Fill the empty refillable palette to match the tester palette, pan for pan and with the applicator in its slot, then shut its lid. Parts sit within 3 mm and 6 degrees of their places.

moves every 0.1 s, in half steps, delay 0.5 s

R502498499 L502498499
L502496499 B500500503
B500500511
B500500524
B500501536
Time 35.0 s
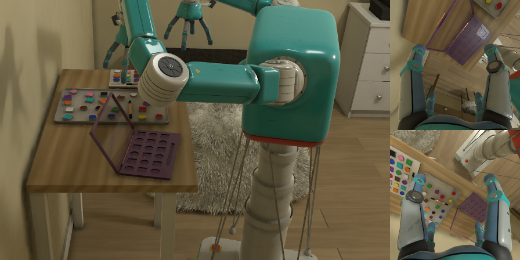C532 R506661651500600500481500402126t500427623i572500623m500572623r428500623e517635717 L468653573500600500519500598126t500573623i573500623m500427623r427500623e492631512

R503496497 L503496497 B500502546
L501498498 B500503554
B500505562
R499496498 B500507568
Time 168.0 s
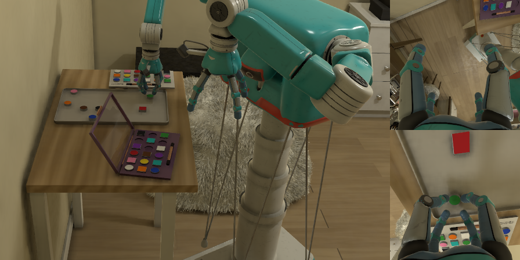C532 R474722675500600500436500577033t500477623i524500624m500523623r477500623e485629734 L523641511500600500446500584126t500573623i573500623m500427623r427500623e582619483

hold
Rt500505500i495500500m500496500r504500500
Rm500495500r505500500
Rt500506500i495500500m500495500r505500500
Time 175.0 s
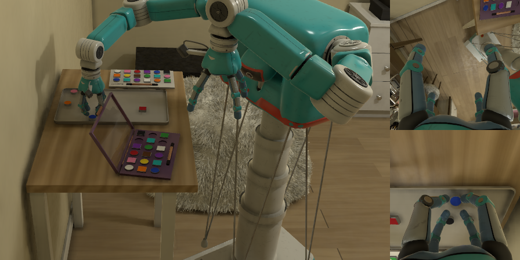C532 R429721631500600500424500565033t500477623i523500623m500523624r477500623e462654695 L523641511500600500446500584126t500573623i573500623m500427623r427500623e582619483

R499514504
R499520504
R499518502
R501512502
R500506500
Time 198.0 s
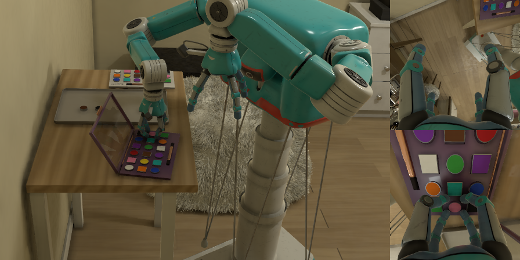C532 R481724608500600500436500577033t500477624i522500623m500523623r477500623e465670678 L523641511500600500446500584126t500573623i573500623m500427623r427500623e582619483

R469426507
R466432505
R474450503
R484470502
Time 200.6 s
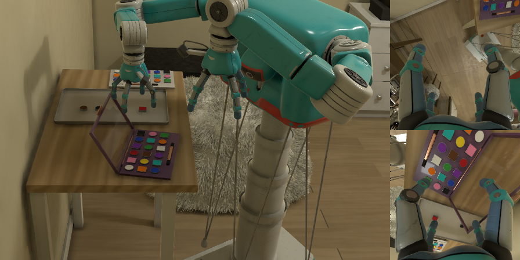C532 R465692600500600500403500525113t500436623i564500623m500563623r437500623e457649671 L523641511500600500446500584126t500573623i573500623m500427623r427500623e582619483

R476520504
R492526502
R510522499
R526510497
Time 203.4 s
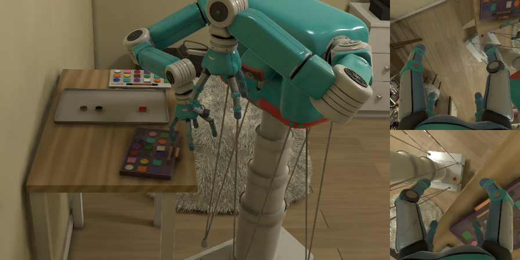C532 R514718592524597498403524510114t500436623i564500623m500564623r437500623e468673657 L523641511500600500446500584126t500573623i573500623m500427623r427500623e582619483

R499458502
R497436503
R494418502
R490414501
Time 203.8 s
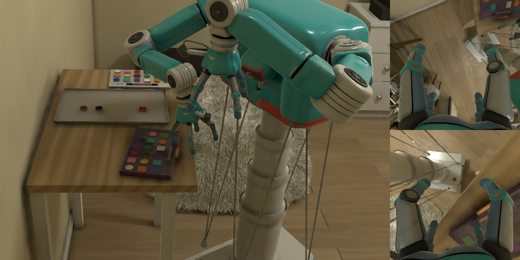C532 R515719592524597498403524510114t500436623i564500623m500564623r437500623e468673657 L523641511500600500446500584126t500573623i573500623m500427623r427500623e582619483

R490430501
R494454502
R499476502
hold
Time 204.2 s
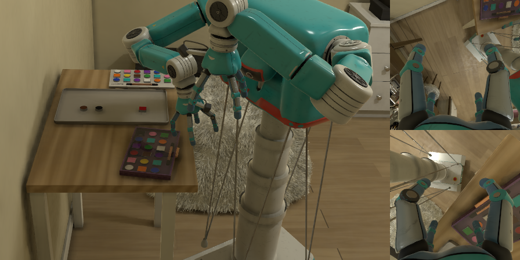C532 R514707592524597498403524510114t500436623i564500623m500564623r437500623e466668656 L523641511500600500446500584126t500573623i573500623m500427623r427500623e582619483

hold
hold
hold
hold
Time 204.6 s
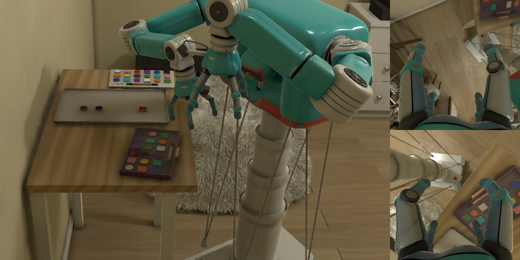C532 R512697592524597498403524510114t500436623i564500623m500564623r437500623e464662654 L523641511500600500446500584126t500573623i573500623m500427623r427500623e582619483

hold
hold
hold
hold
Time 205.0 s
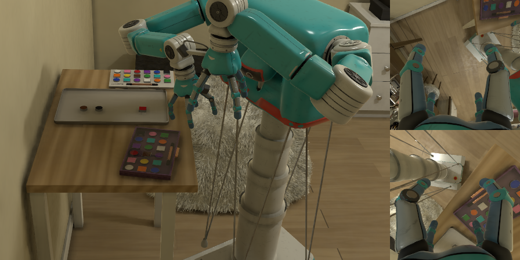C532 R512697592524597498403524510114t500436623i564500623m500564623r437500623e464662654 L523641511500600500446500584126t500573623i573500623m500427623r427500623e582619483

hold
hold
hold
hold
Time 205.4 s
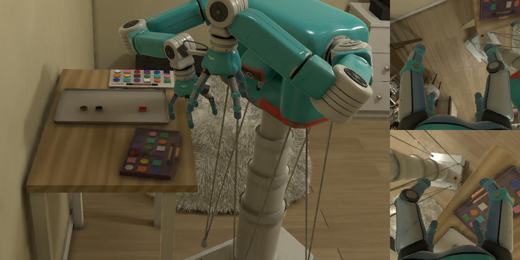C532 R512697592524597498403524510114t500436623i564500623m500564623r437500623e464662654 L523641511500600500446500584126t500573623i573500623m500427623r427500623e582619483

done
